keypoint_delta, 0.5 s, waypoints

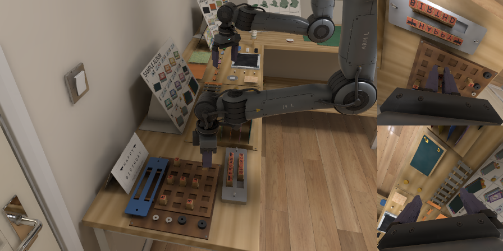R 150 526 1220, 0 100 0, -84 0 -55, 94. L 47 648 704, 0 100 0, 1 0 -100, 15. Base. Camera 735, -1 58 81, 100 2 0

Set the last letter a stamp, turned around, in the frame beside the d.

R500500500 L532501488491500519512500483 B500500500
